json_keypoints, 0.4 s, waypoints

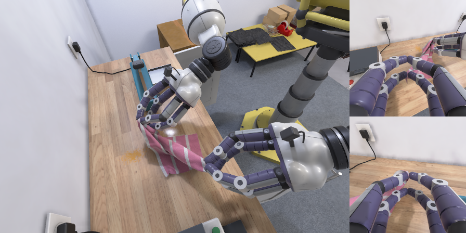R 1017 -239 951, 85 -17 -49, -19 -98 1, 0, tips 30 -8 235, 29 15 235, -29 8 235, -29 -10 235. L 982 59 1004, 65 -60 -46, -68 -73 0, 0, tips 29 7 235, 29 -11 235, -29 -12 235, -29 12 235. Camera 1152 145 1469, -34 -51 -79, -76 64 -8
{"right": {"points": [914.8, -218.7, 1009.9, 1019.2, -229.2, 950.8, 1015.4, -248.8, 950.9], "thumb": [29.6, -7.9, 235.0], "index": [29.5, 15.2, 235.3], "middle": [-29.5, 8.4, 235.4], "ring": [-29.5, -10.0, 235.3]}, "left": {"points": [904.0, 131.8, 1060.0, 974.9, 52.0, 1004.4, 988.6, 66.6, 1004.3], "thumb": [29.5, 7.1, 234.6], "index": [29.5, -11.3, 235.1], "middle": [-29.5, -12.4, 235.3], "ring": [-29.5, 12.0, 235.2]}}

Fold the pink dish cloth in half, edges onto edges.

{"right": {"points": [920.4, -215.5, 1005.8, 1025.0, -225.6, 947.0, 1021.1, -245.6, 947.1], "thumb": [29.5, 21.9, 218.7], "index": [29.5, -28.4, 211.6], "middle": [-29.5, -34.6, 209.7], "ring": [-29.5, 32.8, 210.5]}, "left": {"points": [910.6, 147.5, 1046.3, 982.1, 68.2, 990.6, 995.6, 83.0, 990.6], "thumb": [29.4, -21.2, 218.9], "index": [29.5, 29.7, 211.2], "middle": [-29.5, 31.0, 210.7], "ring": [-29.5, -30.1, 211.1]}}
